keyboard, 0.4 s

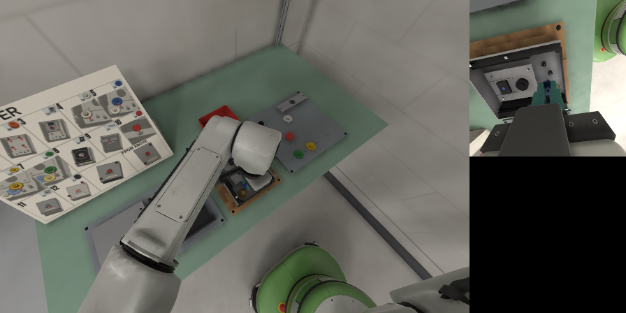R 43 496 153, 0 100 0, 56 0 -83, 13. Base. Head -34 64. Camera 541, 0 90 44, 100 0 0

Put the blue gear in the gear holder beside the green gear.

> r4 x4
